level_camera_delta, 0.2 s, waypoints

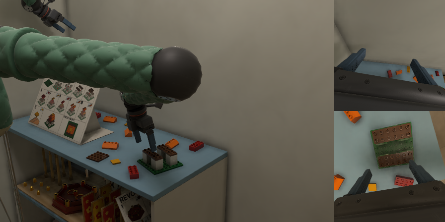R -84 553 1251, 18 97 13, 59 0 -81, 91. L -499 203 1882, 65 64 42, 65 -18 -74, 110. Base. Camera 643, 0 32 95, 100 1 0

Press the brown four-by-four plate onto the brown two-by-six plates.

R449501520496490506490 L500501501 B500500500
